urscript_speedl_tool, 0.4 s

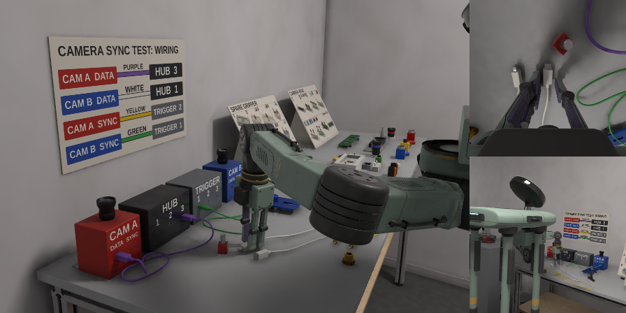R 39 442 946, -5 100 7, -58 -9 81, 26. Base. Camera 1330, 0 25 97, 100 0 0

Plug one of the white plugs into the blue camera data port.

speedl(in_tool([0.000, -0.001, 0.018, 0.18, 0.00, 0.00]), a=5)
rq_move(221)
set_base([0.000, 0.000, 0.000])
